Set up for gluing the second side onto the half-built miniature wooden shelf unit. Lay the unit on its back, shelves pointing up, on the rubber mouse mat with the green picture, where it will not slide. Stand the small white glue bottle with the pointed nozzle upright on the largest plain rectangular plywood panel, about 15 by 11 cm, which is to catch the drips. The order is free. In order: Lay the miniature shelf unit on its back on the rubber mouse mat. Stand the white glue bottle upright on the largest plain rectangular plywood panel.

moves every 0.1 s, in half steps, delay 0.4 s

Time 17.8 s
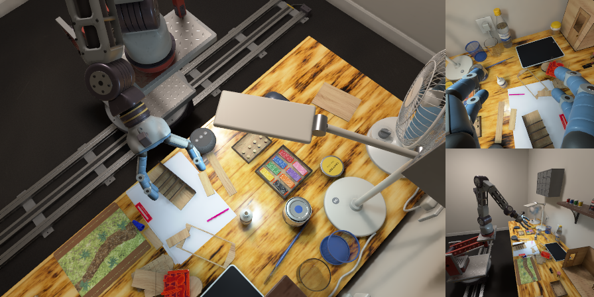C567 R465674307543564437413512453103t518440647i518559647m482559647r482440647e429570417

R487542515516534503500
R487542517516534503500
R486546519516534503500
R486546521514534503500
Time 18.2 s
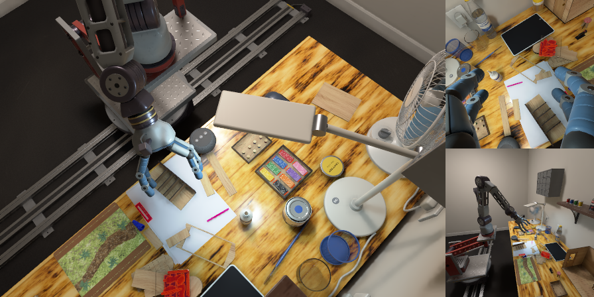C567 R461683310529574439404518476103t518440647i518560646m482559646r482440647e431570415

R484546521510536505500
R484546521507536507500
R486546521505536508500
R484546525503538510500
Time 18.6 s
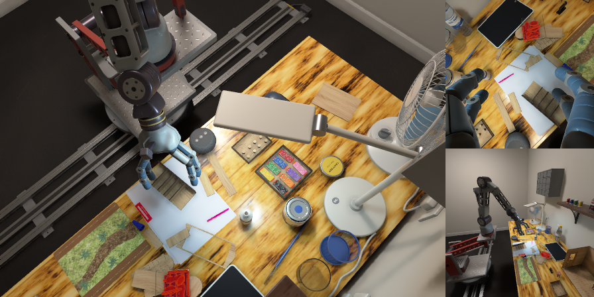C567 R458692313512581443401517503103t518440647i518560646m482560646r482440647e434571411

R484548527501536510500
R482548529499536512500
R482548529497534514500
R484548527493532513500
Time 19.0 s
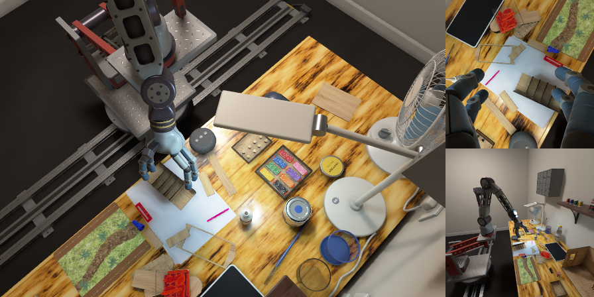C567 R454702318493584446405511529103t518440647i518560646m482560646r482440647e438573406

R484546525491528513500
R486538521493522513500
R491528517493516511500
R495516512495510508500
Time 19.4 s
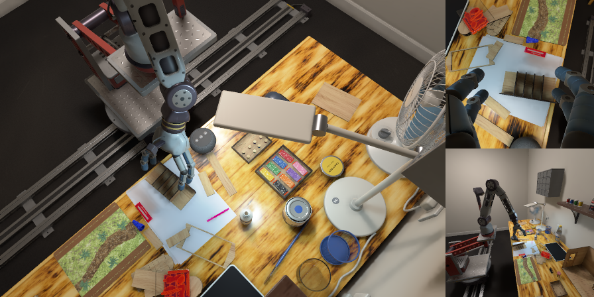C567 R449712324472581449415504552103t518440647i518560646m482560646r482440647e445577398

hold
hold
R498504498
R493516489
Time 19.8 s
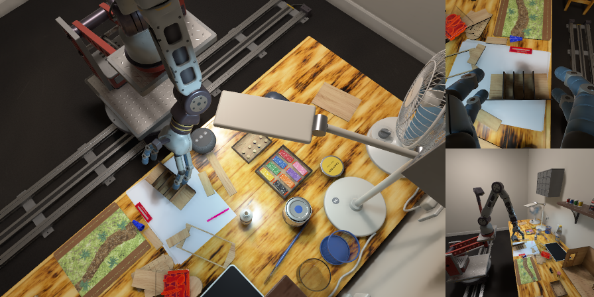C567 R446719328458575449423500564103t518440647i518560646m482560646r482440647e454583390

R488528479
R488542475
R488550479
R493554487
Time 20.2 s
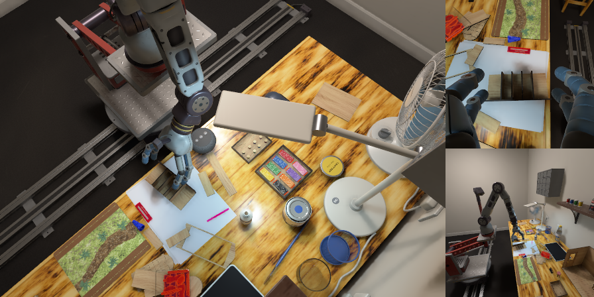C567 R446720328457575450424500565103t518440647i518560646m482560646r482440647e456584389

R497550494
R500544498
R500534500
R500518500
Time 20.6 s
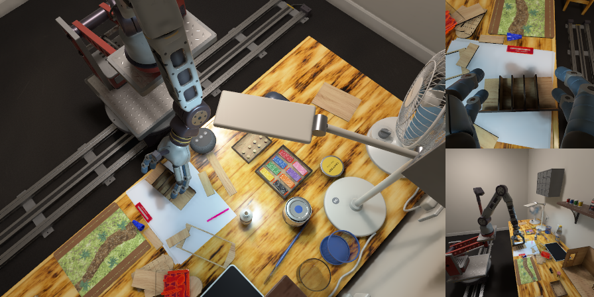C567 R443729323457575450424499565103t518440647i518560646m482560646r482440647e457590380

hold
hold
hold
R502502500t500504500i500496500m500496500r500503500
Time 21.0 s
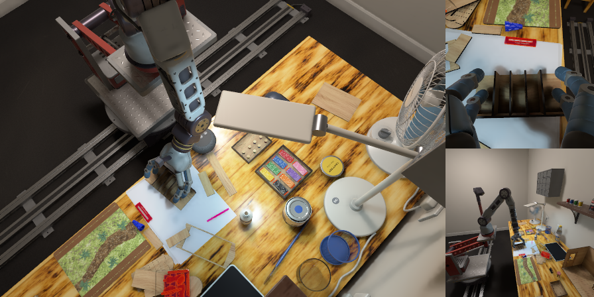C567 R443737323457575450424500565103t518440647i518560646m482560646r482440647e461597372

R506502501t500508500i500493500m500493500r500506500
R506502501t500511500i500490500m500490500r500509500
Rt500509500i500489500m500489500r500511500
Rt500506500i500488500m500488500r500511500
Rt500504500i500495500m500495500r500510500
Rt500504500i500495500m500495500r500505500
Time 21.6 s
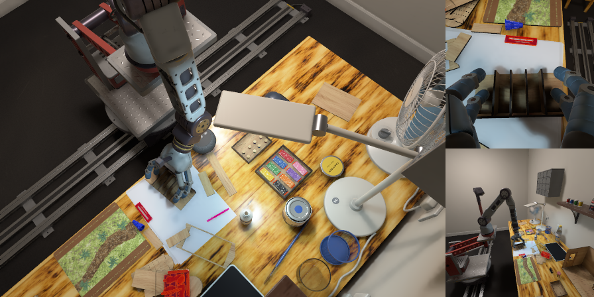C567 R444737323457575450424500565096t518444647i518556646m482556646r482443647e461598372

Rt500502500i500499500m500499500r500501500
Rt500498500i500492500m500491500r500507500
Rt500504500i500484499m500482499r500517499
Rt500512499i500475496m500472496r500527496
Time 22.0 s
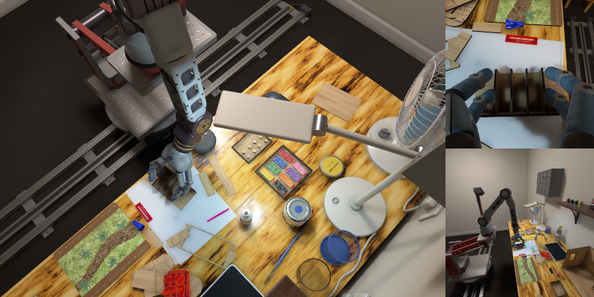C567 R444738323457575450424500564075t518454647i518544646m482546646r482453647e462598372

R500498500t500513498i500479495m500472495r500528495
R500482500t500499500i500512501m500497500r500505500
R500464500m500496500r500505500
R500448500m500495500r500506500
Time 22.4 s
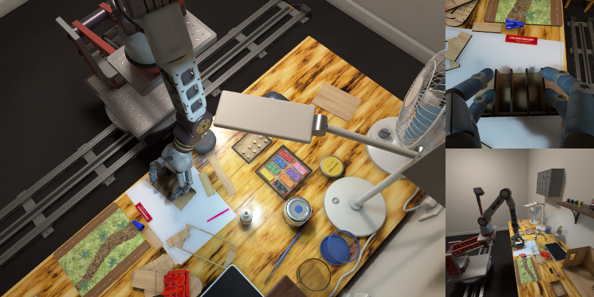C567 R444738323457575450424500564060t518457647i518533646m482544647r482454647e462598372

R500442500t500498500m500493500r500508500
R500448500m500492500
R500462500m500491500r500509499
R500480500r500510499
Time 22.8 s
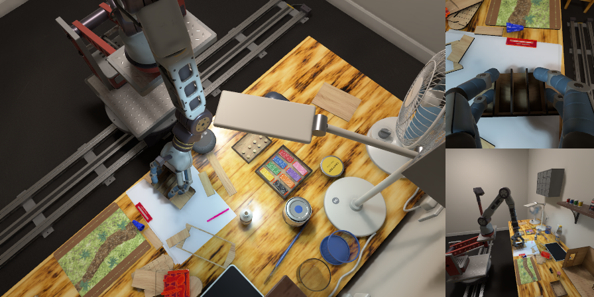C567 R444734323457575450424500564056t518461647i518533646m482546647r482454647e460595374

R500492500m500490499r500511499
Rm500489499r500511499
Rm500488499r500512499
R498500498m500487499r500513499
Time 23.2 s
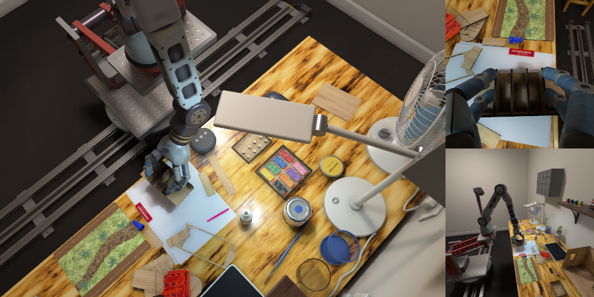C567 R444724323457575450424500564066t518459647i518540646m482545647r482454647e456587383

R485500485m500486499r500514499
R467500469500502500500m500485499
R446500449500504500500m500484499r500515499
R433498436500504500500r500516499
R426498427500506500500m500483499
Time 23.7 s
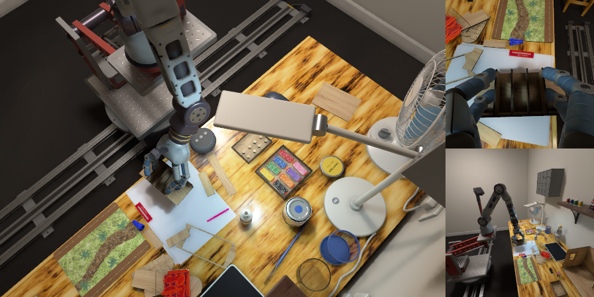C567 R444723323457575450424500564066t518459647i518540646m482545647r482455646e455587383

R422498425498506500500m500482499r500517499
R420500423498506500500r500518498
R422498423500506500500m500481498r500519498
R422498423500506500500m500480498r500520498
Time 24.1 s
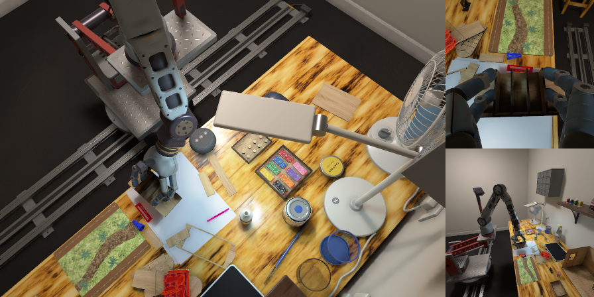C567 R434723313456575451425500566066t518459647i518540646m482545647r482455646e449588378

R422500425498506500500
R422504425m500479497r500521498
R426510429500504500500m500478497r500522498
R441528443500504500500
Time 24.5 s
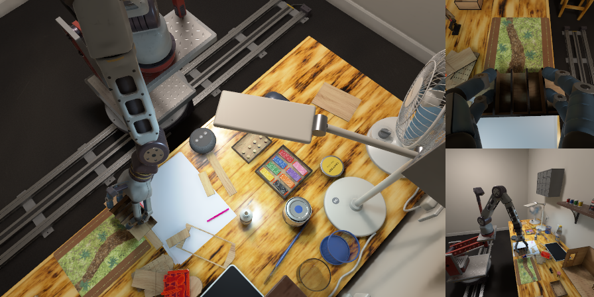C567 R418723297454575453428500570066t518459647i518540646m482545647r482455646e438592371

R461546461500504500500m500477497r500523497
R482552480r500524497
R495546494m500476497r500525497
R502538500498500502500
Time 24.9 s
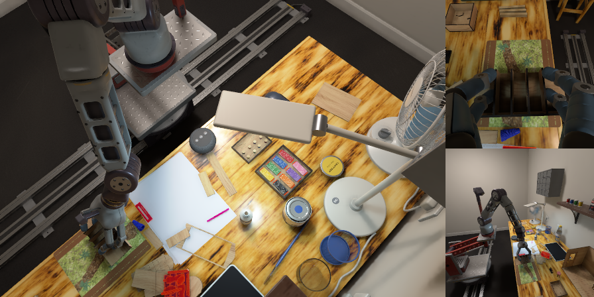C567 R401724281453576455431500572066t518459647i518540646m482545647r482455647e429598363

R502528500m500475496r500526496
R502516500m500474496r500527496
R500504500
Rm500473496r500528496
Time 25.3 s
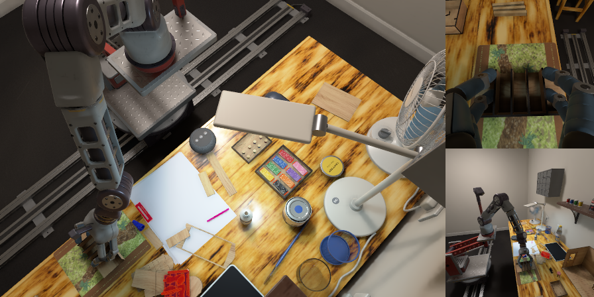C567 R396734276452576456432500573066t518459647i518540646m482544647r482455647e426607355

Rm500472495
Rt500497500i500503500m500475496r500526496
Rt500494500i500507500m500478497r500523497
Rt500491500i500510500m500482498r500519498
Rt500489500i500511500m500487500r500514500
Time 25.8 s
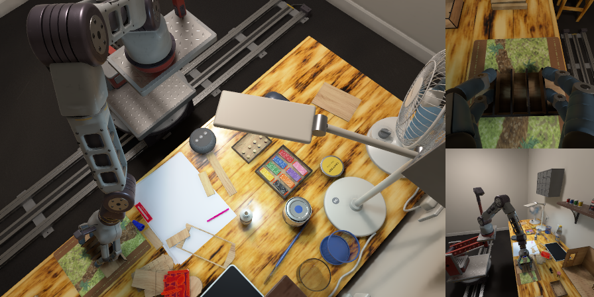C567 R396737276451575455432500574066t518459647i518541646m482544647r482455647e426609353

Rt500490500i500511500m500492501r500509501
Rt500493500m500494501r500507501
Ri500504500m500496501r500505501
Rm500498501r500503501
Rm500500501r500501501
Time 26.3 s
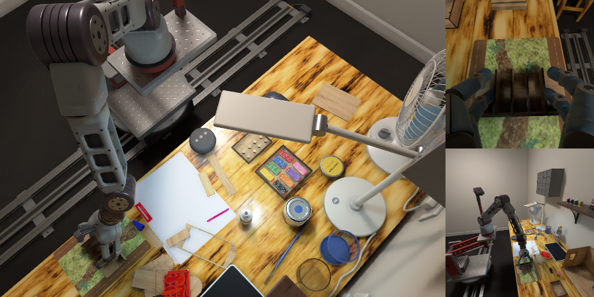C567 R396737276451575455432500574084t518450647i518550647m482545647r482455647e426609353

Rm500502500r500499500
Rm500503500r500497500
Rm500505500r500495500
Rm500508499r500493499
Rm500507499r500492499
Rm500505499
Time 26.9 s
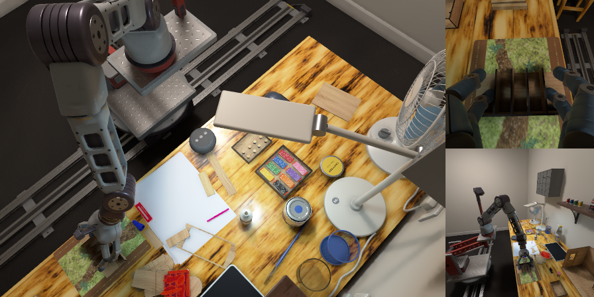C567 R396737276451575455432500574098t518443647i518557647m482547648r482453648e426609353

Rm500503499r500496499
hold
hold
R500478500500492500500
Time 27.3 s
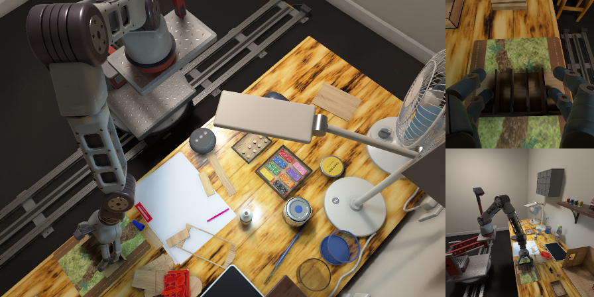C567 R396737276451575455432500574098t518443647i518557647m482555647r482446648e426609353

R500454502500484500500
R503432506498476500500
R511426509498470500500
R531430519498464500500
R554446529498462500500
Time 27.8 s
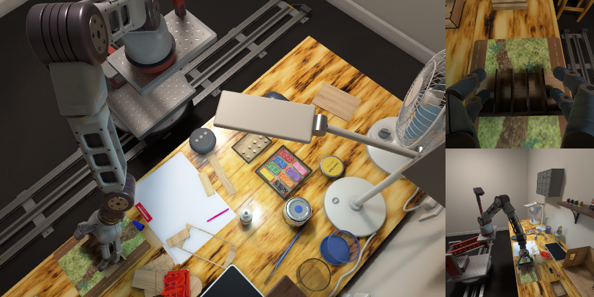C567 R396736276452575454431500572098t518443647i518557647m482557647r482443647e426608354

R577464539498464500500
R588476546498466500500
R594486548498466500500
R596490548498464500500
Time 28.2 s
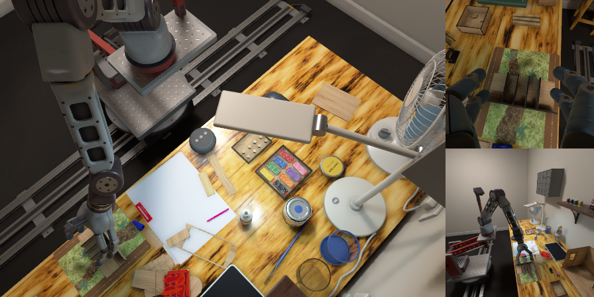C567 R399721278463574444417501556098t518443647i518557647m482557647r482443647e424596365

R598494549498464500500
R598494551498464500500
R596492548498464500500
R596492548500464500500
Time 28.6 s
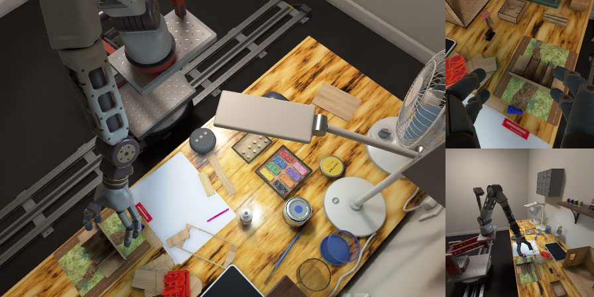C567 R418715287478573435406501533098t518443647i518557647m482557647r482443647e429588375

R596492546500464498500
R598492547498464498500
R598492547498466500500
R598494547498468500500
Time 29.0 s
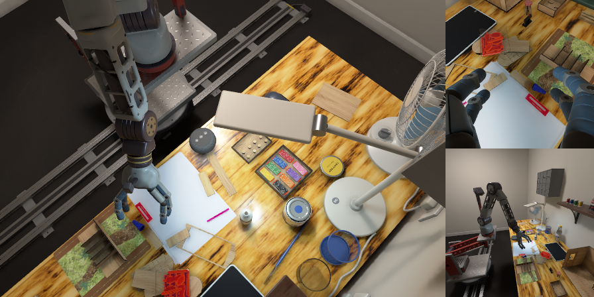C567 R439714297496572431400501507098t518443647i518557647m482557647r482443647e435584382

R599494541498468500500
R601496537498468498500
R598500524498466498500
R589504512500462500500
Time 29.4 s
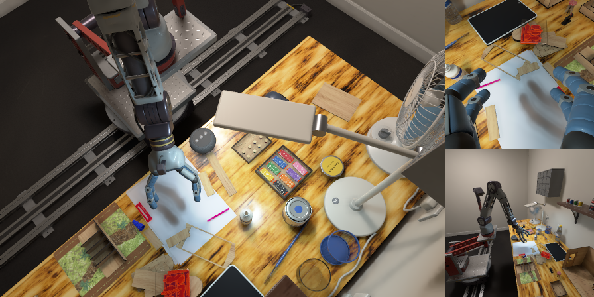C567 R460712308513572431402501482098t518443647i518557647m482557647r482443647e441581388

R573508496500464500500
R554508484498468500500
R536510477498476500500
R522508476498482498500
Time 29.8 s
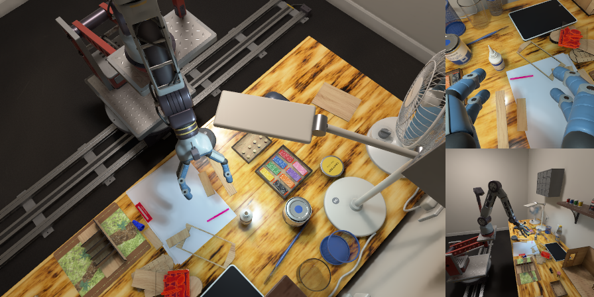C567 R481711315529570435409501460098t518443647i518557647m482557647r482443647e447581391

R511506485500490498500
hold
hold
hold
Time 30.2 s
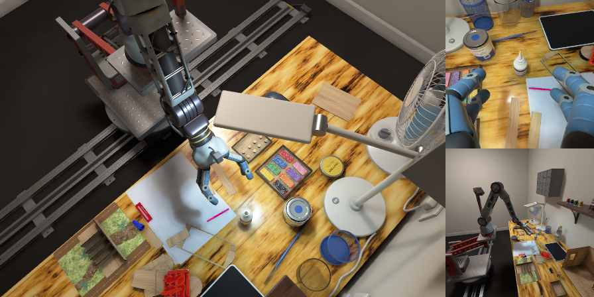C567 R494713313542570443420499440098t518443647i518557647m482557647r482443647e450584386

R509514487t500505500i500497500m500496500r500503500
R518528471t500508500i500493500m500493500r500507500
R525540462t500511500i500490500m500490500r500510500
R528542458t500509500i500489500m500489500r500511500
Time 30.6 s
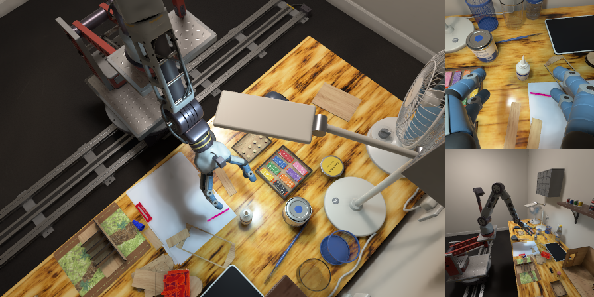C567 R495714312545570445423500437098t518443647i518557647m482557647r482443647e450585384

R530546456i500488500m500488500r500511500
R527542460t500504500i500489500m500490500r500511500
R523534468t500504500i500495500m500495500r500505500
R516526475t500506500i500496500m500496500r500504500
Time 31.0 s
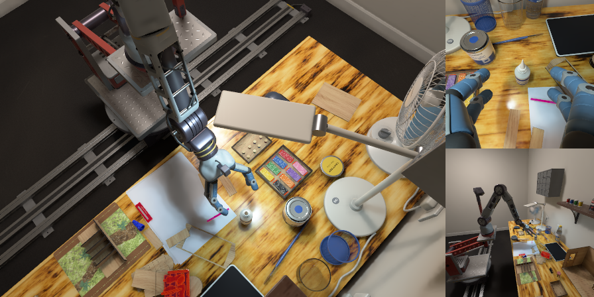C567 R499719307545570445423500437084t518451647i518551647m482551646r482449647e453589379

R509514487t500499500i500495500m500494500r500506500
Rt500505499i500486498m500486498r500514498
Rt500503500i500499500m500500501r500501500
Ri500504500m500504500
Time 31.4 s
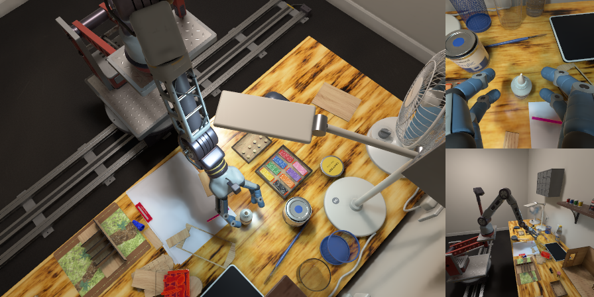C567 R504727299545570445423500437065t518458647i518539647m482539646r482461647e458598370

Ri500500501m500500501r500500501
R500500498t500504500i500493500m500493500r500507500
R500502496t500507500i500488500m500488500r500511500
Rt500510500i500488500m500488500r500512500
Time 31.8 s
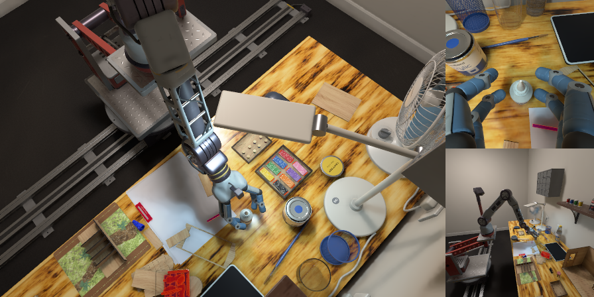C567 R505729297545570445423500437052t518462646i518530646m482530646r482470646e459600368

Rt500511500i500488500m500488500r500512500
Rt500511500i500490500m500499500r500500499
Rt500511500i500495500m500500499r500499499
Rt500501499i500499499m500495498r500505498
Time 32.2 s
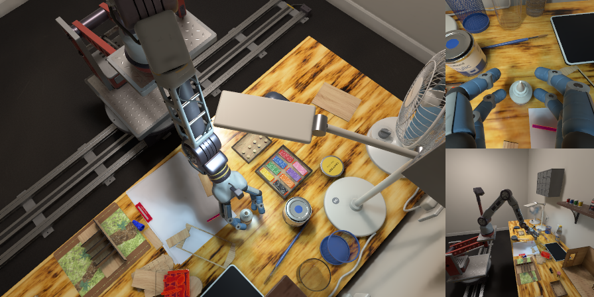C567 R506729296545570445423500437042t518468647i518526646m482526647r482473647e459600368

Rt500502498i500494497m500488496r500513497
Rt500506496i500486494m500479493r500521494
Rt500514494i500479490m500471489r500529489
Ri500483492
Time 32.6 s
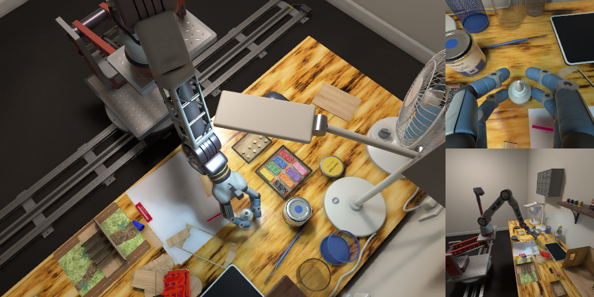C567 R505729296545570445423500437020t518480647i518516647m482525647r482474647e459600368

R498496500t500506498i500491496
R496480504i500494498
R491462509
R484446521i500494497
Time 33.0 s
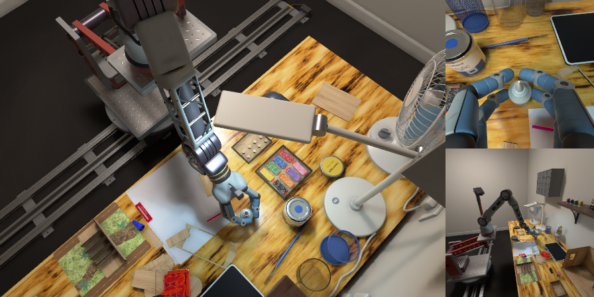C567 R506730296545570445423500437000t518488643i518504641m482523647r482477647e459600368

R478442528
R478448528
R482464521
R491482511
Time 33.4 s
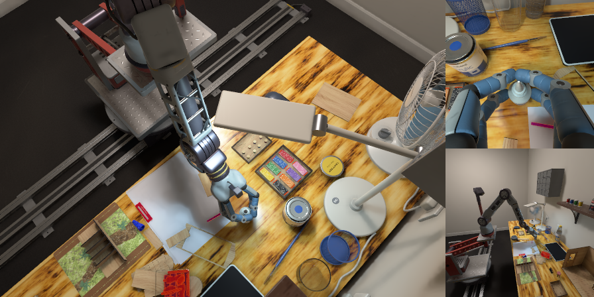C567 R505726297545570445423500437000t518489643i518501640m482523647r482477646e458597370

hold
R500500500
hold
hold
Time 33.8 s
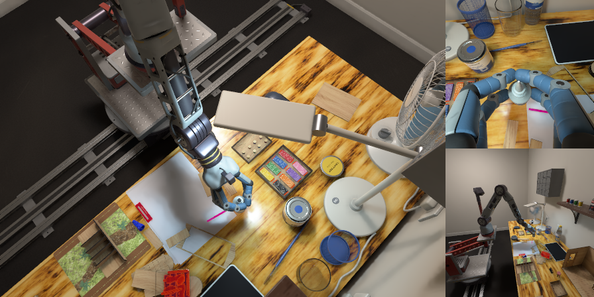C567 R500715303546570445423500437000t518489643i518501640m482523647r482477646e453589379

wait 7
R515500517500496500500
R531500535500490500500
R551498557500484500500
R564500570500480500500
R571500580500478500500
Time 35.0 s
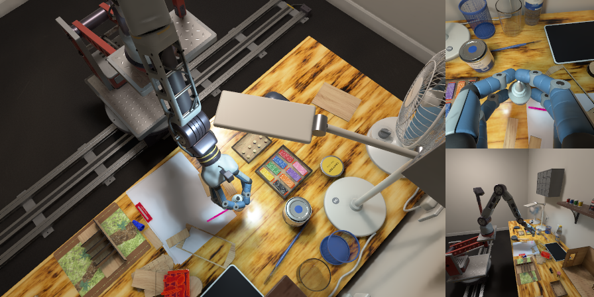C567 R500715303545570445423500437000t518489643i518501640m482523647r482477646e452588380

R573502583500478500500
R573498583500478500500
R573500581500476500500
R573500581500476500500
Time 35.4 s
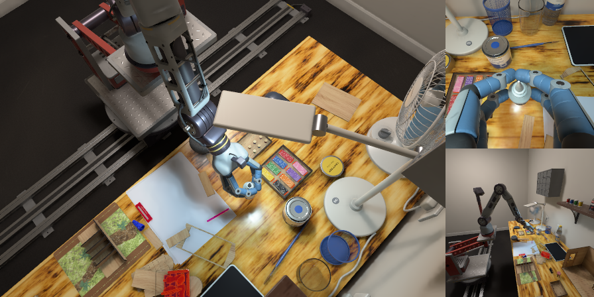C567 R510714314551570449430500429000t518489643i518501640m482523647r482477646e456587384

R575502583502476500500
R575500583502478498500
R573500581500478498500
R573500581500476500500
